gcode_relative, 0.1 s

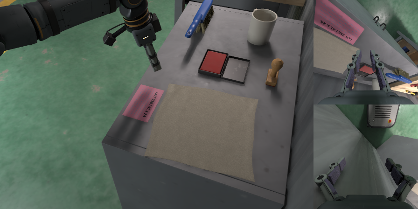R 323 -216 115, 0 0 -100, 0 100 0, 106. L 546 488 80, 25 -1 -97, 10 99 2, 25. Camera 323 -91 602, 24 61 -75, 92 -39 -3

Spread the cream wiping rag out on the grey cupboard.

T2 G91 G1 X5.0 Y-9.4 Z-3.4 A-0.3 B-0.2 C-1.2 S25.3
